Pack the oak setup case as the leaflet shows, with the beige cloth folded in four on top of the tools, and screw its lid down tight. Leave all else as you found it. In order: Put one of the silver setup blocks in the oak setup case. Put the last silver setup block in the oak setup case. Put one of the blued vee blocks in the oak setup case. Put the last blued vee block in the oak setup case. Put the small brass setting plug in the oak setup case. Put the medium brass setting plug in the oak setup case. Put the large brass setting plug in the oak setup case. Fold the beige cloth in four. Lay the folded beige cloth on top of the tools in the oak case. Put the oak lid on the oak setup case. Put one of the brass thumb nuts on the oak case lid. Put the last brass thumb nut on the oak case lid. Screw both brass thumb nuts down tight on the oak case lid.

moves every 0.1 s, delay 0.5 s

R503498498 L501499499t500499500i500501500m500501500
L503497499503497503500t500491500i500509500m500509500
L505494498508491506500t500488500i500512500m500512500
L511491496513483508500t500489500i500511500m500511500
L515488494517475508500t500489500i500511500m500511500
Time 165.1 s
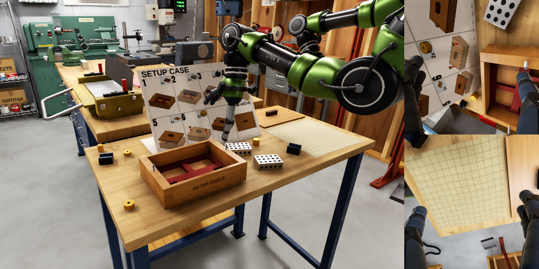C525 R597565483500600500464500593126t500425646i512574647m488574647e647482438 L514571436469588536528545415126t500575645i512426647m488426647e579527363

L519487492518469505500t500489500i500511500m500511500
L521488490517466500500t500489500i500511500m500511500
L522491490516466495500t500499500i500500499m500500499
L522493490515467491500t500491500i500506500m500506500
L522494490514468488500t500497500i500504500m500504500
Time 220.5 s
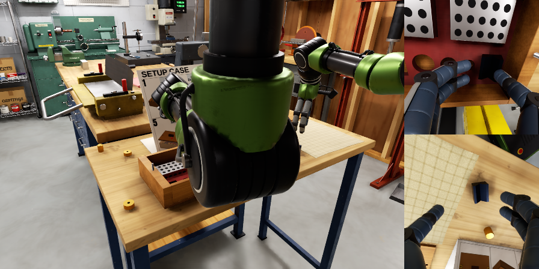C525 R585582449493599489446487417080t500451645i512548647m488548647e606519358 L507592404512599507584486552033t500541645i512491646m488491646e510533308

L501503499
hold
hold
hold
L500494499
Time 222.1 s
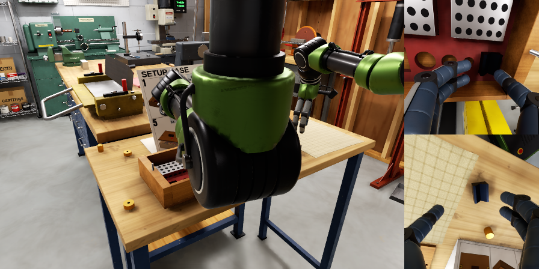C525 R585582449493599489446487417080t500451645i512548647m488548647e606519358 L507590404512599507584486552033t500541645i512491646m488491646e510533308

R497463500 L496466500504509501500
R496454500500499500500 L493459501509518503500
R496455499 L488458503516528506500
R496464499 L485462503522534509500
R498477500 L484466504525537513500
L483469505526538518500
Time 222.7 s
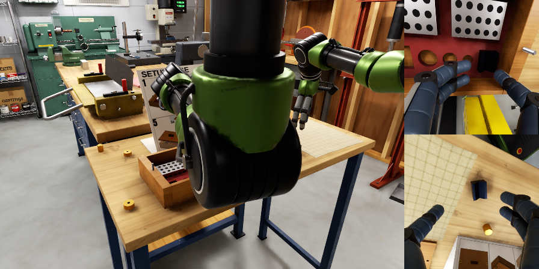C525 R585575449493599489446487417080t500451645i512548647m488548647e605519358 L507584404512599508586486549033t500541645i512491646m488491646e511533307

L482472506527537523500
L478476507526536528500
L475480509524534532500
L472484512520533536500
L471488512514530537500
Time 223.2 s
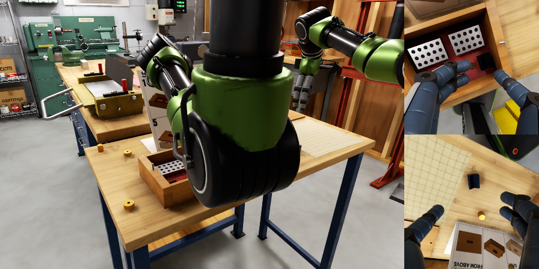C525 R583562450493599489447487416080t500451645i512548647m488548647e604518360 L501568407507594534600492499033t500541645i512491646m488491646e510533308

L471491513508527537500
L472493512503524535500
L474495512500521533500
L476497510497518529500
L478498510495516527500
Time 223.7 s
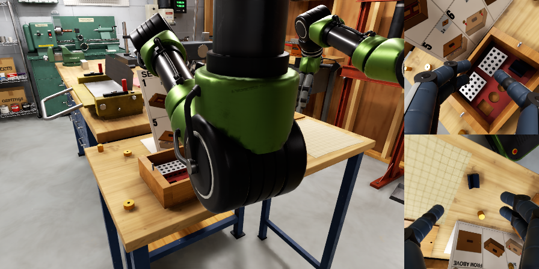C525 R583562450493599488447487416080t500451645i512548647m488548647e604518360 L489559412493577564579544456033t500541645i512491646m488491646e511533307

L478498509494515525500
L478499509493515524500
L477499510491516523500
L475499511487518522500
L472498512483520522500
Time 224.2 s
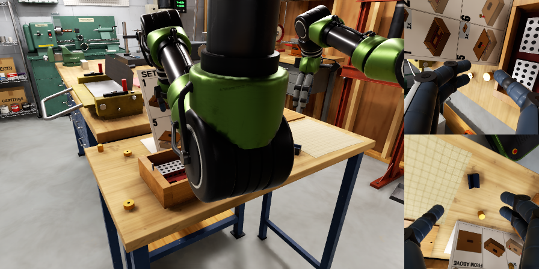C525 R583562450493599488447487416080t500451645i512548647m488548647e604518360 L478558417481569569537570440033t500541645i512491646m488491646e510533310

L468498513479523522500
L465498515475528523500
L462498517473532522500
L460498518471536520500
L459498519471539518500
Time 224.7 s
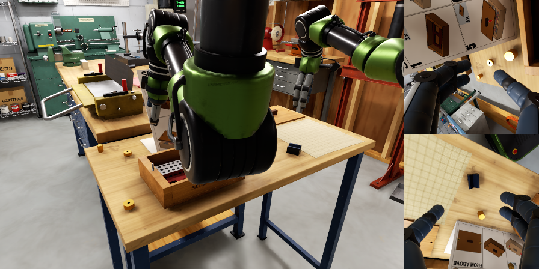C525 R583562450493599488447487416080t500451645i512548647m488548647e604518360 L468558422474570566495567426033t500541645i512491646m488491646e507532318

L457499519471542515500
L456500518472544512500
L456500519474545508500
L457500519475546505500
L457500519477546502500
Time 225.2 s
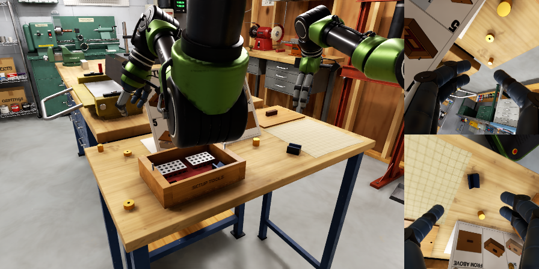C525 R583562450493599488447487416080t500451645i512548647m488548647e604518360 L450558430477585547437523426033t500541645i512491646m488491646e500528338

L457501519479546499500
L460502518482544496500
L464503517484541494500
L472503513488533494500
L480502510493524495500
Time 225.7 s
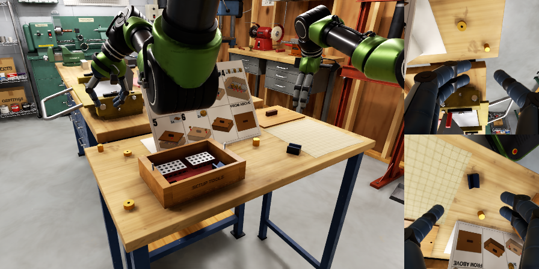C525 R583562450493599488447487416080t500451645i512548647m488548647e604518360 L431558438489597521402493480033t500541645i512491646m488491646e490520353

L490501505497513497500
hold
hold
hold
hold
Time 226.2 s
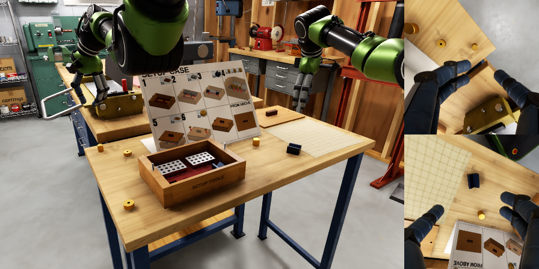C525 R583562450493599488447487416080t500451645i512548647m488548647e604518360 L417560445502600500406501533033t500541645i512491646m488491646e479510364

hold
hold
R501501499 L502501499
R501507498e500507502 L502507499e499506502
R501516498e500516502 L502516499e499515502
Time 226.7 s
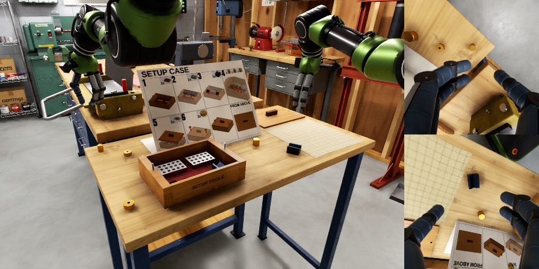C525 R583562450493599488447487416080t500451645i512548647m488548647e604518360 L415560446503600499409504540033t500541645i512491646m488491646e475507366

R501526498e500523502 L501524499e499522502
R501531499e500525502 L501530499e499524502
R501529499e500525502 L501528499e499523502
R501526499e500524502 L501525499e499523502
R501523499e500524502 L501522498e499523502
R501523499e499524503 L501522498e499523502
R501520499e499524503 L501519498e499523502
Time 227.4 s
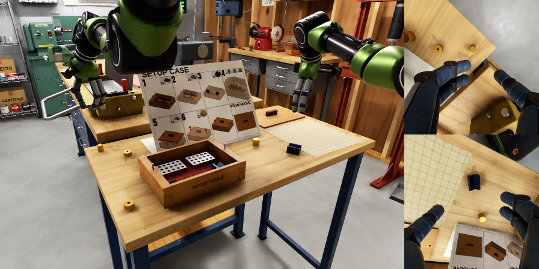C525 R583567449493599488447487416080t500451645i512548647m488548647e604523359 L415566446503600499409504540033t500541645i512491646m488491646e475511366

R501512499e499517503 L501512499e499517502
hold
R501500499
hold
hold
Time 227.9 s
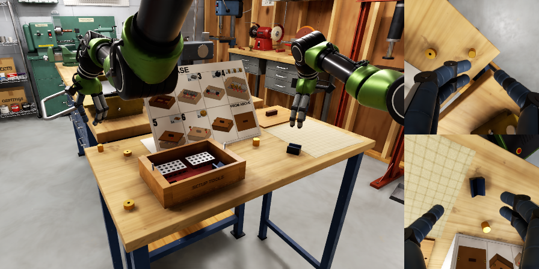C525 R583580449493599488447487416080t500451645i512548647m488548647e604536359 L415578446503600499409504540033t500541645i512491646m488491646e475524366

hold
Rt500505500i500504500m500504500
Rt500522500
Rt500519502i500504500m500504500
Rt500518501
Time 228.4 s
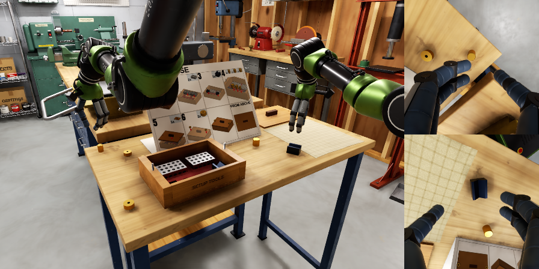C525 R583582449493599488447487416080t500451645i512548647m488548647e604538360 L415581446503600499409504540033t500541645i512491646m488491646e475527366

Rt500517500
Rt500519498
Rt500519497
Rt500516497
hold
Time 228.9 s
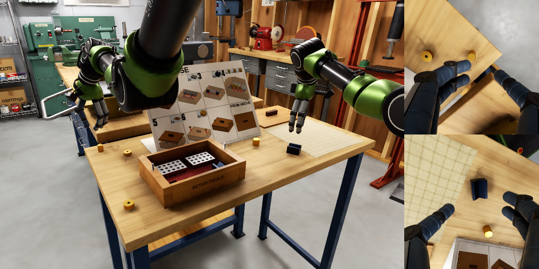C525 R583582450493599488447487416065t500470647i512552647m488552647e604538360 L415581446503600499409504540033t500541645i512491646m488491646e475527366

hold
Rt500502499
hold
hold
R501506499
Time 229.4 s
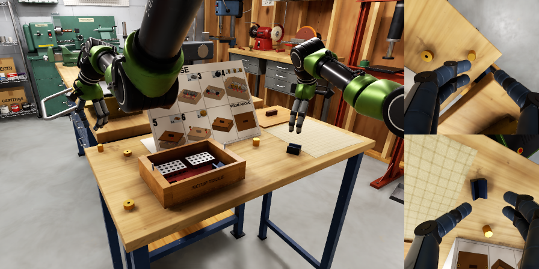C525 R583582450493599488447487416040t500495644i512552647m488552647e604538360 L415581446503600499409504540033t500541645i512491646m488491646e475527366

R501514498500499501500
R501525497
R501531497
R501531497
R501529498
R501524498
R500519499
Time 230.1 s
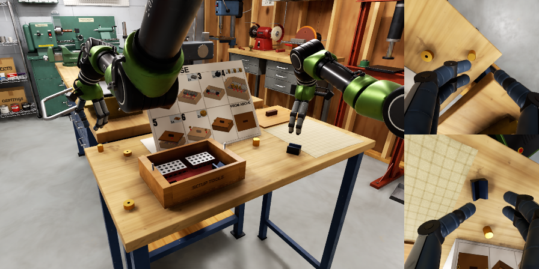C525 R583585449493599488447486416038t500497643i512552647m488552647e605539359 L415581446503600499409504540033t500541645i512491646m488491646e475527366

R500511499
hold
R501501499
hold
hold
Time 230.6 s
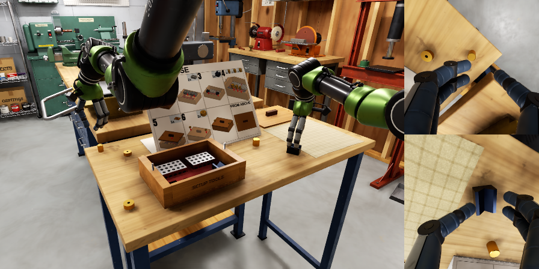C525 R583597449493599488448486416038t500497643i512552647m488552647e605539358 L415581446503600499409504540033t500541645i512491646m488491646e475527366

Rt500508495i500490500m500490500
Rt500511493i500489500m500489500
hold
Rt500513491i500491499m500491499
Rt500516488i500486499m500486499
Rt500520484i500483498m500483498
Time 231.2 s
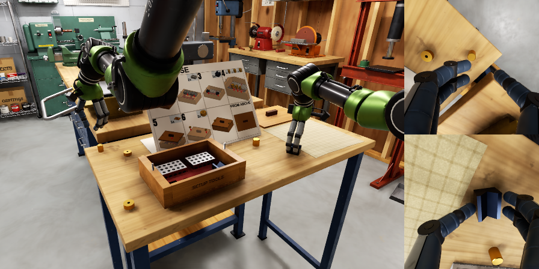C525 R583600449493599488448486416038t500497643i512552647m488552647e605539358 L415581446503600499409504540033t500541645i512491646m488491646e475527366

Rt500520484i500481499m500481499
Rt500519484
hold
hold
hold
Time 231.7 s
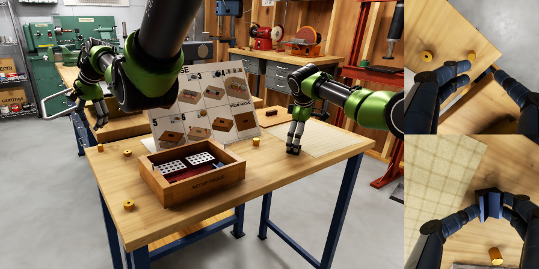C525 R583600449493599488448486416026t500504638i512547647m488547647e605539358 L415581446503600499409504540033t500541645i512491646m488491646e475527366

hold
hold
R501498499
hold
hold
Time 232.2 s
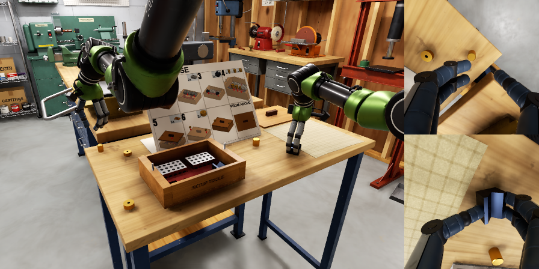C525 R583600449493599488448486416024t500509634i512549647m488549647e605539358 L415581446503600499409504540033t500541645i512491646m488491646e475527366

R501487499
R500475498499500500500
R491461493498502501500
R478454485496504503500
R462456476495507504500
R450464468493508504500
R441476462492509505500
R437485459492509505500
R435493457493510506500
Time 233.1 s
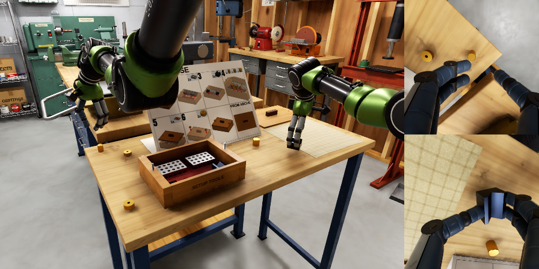C525 R581591448492599487447485417024t500509634i512549647m488549647e604539358 L415581446503600499409504540033t500541645i512491646m488491646e475527366

R435496456493509506500
R436498456493509506500
R437499456493509506500
R436499457493509506500
R435499457494509507500
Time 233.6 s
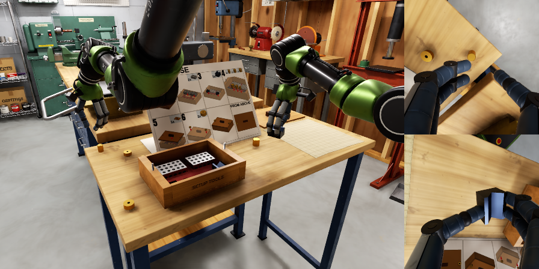C525 R560580436484597481439475425024t500509634i512550647m488550647e597538357 L415581446503600499409504540033t500541645i512491646m488491646e475527366

R435499458494509507500
R436500458494509507500
R436502459494509507500
R437505460495509507500
R446513465496508507500
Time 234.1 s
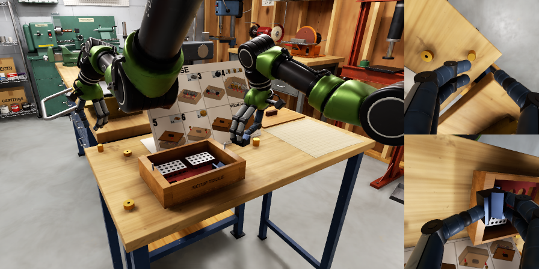C525 R529579416472593474432462438024t500509634i512550647m488550647e585536353 L415581446503600499409504540033t500541645i512491646m488491646e475527366

R458520472496507506500
R476525483
R490524493
R499517499
hold
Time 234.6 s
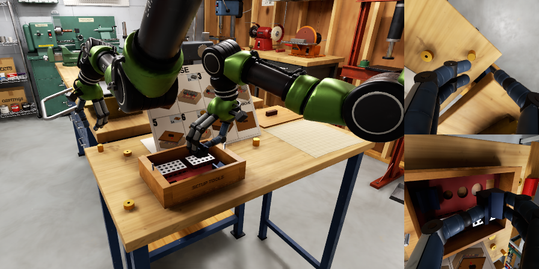C525 R500581399460587472428451451024t500509634i512550647m488550647e574532349 L415581446503600499409504540033t500541645i512491646m488491646e476527366

hold
hold
hold
hold
R501501499500500503500
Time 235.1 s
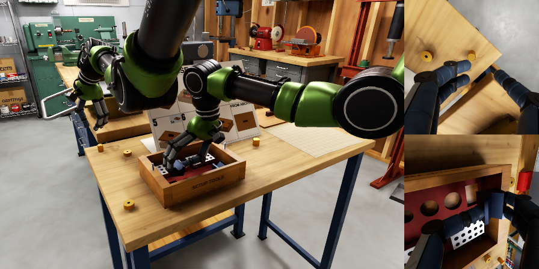C525 R491590393455585472428447456024t500509634i512550647m488550647e572531348 L415581446503600499409504540033t500541645i512491646m488491646e476527366

R501503498499501505500
R501505498499501507500
R501505499499501508500
R501505499499501508500
R501506499499501508500
R500505499499501508500
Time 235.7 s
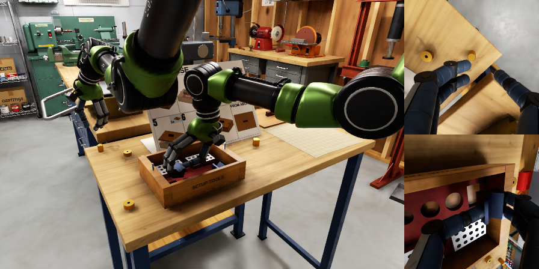C525 R491591394454584472429446455024t500509634i512550647m488550647e573532348 L415581446503600499409504540033t500541645i512491646m488491646e476527366

R500506499499501508500
R501505498499501508500
R501505498500501507500
R502506498501501506500
R502506498
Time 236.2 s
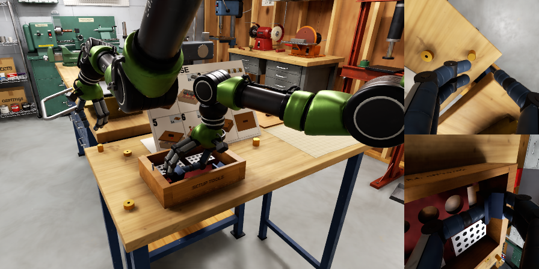C525 R490594393444578471435437457024t500509634i512550647m488550647e577535347 L415581446503600499409504540033t500541645i512491646m488491646e476527366

R501506499501500502500
R501505499
R502504499
R502502499
R505500499501501499500
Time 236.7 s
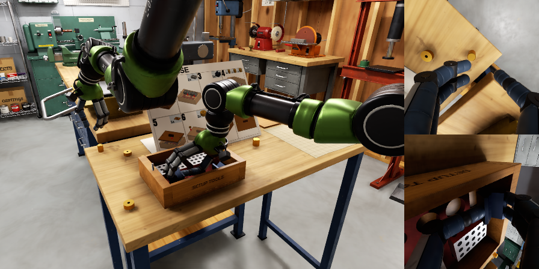C525 R490597393436572472441431458024t500509634i512550647m488550647e581538345 L415581446503600499409504540033t500541645i512491646m488491646e476527366

R506499498502501497500
R504499498501500491500
R502499499500498486500
R500500499501498481500
R499500499503499479500
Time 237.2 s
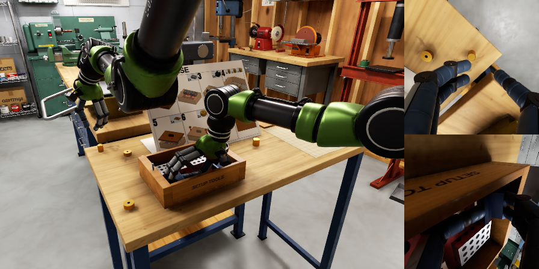C525 R490599393436571472441431458024t500509634i512550647m488550647e581538345 L415581446503600499409504540033t500541645i512491646m488491646e475527366

R499501499503499484500
R500501499
R501501499
R501500499
R501499499
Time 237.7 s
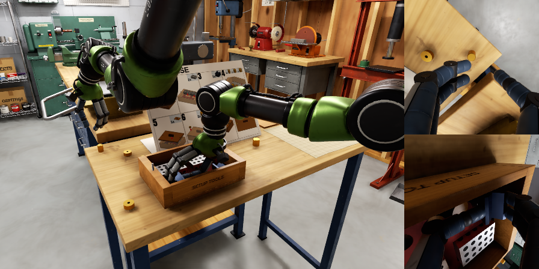C525 R490599393449582473431442456023t500510633i512550647m488550647e573532348 L415581446503600499409504540033t500541645i512491646m488491646e475527366

hold
hold
Rt500483510i500501499m500501499
Rt500475513i500502499m500502499
Rt500475512i500502498
